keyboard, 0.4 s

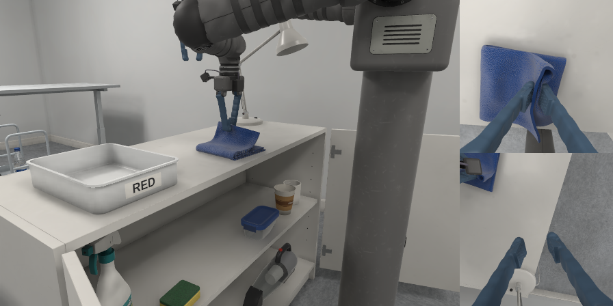R -137 -41 1200, 0 100 0, -98 0 20, 34. L -2 184 1006, 0 100 0, 65 0 76, 5. Camera 1035, 0 26 97, 100 0 0

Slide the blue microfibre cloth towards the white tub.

L> a7 r10 s9 x3
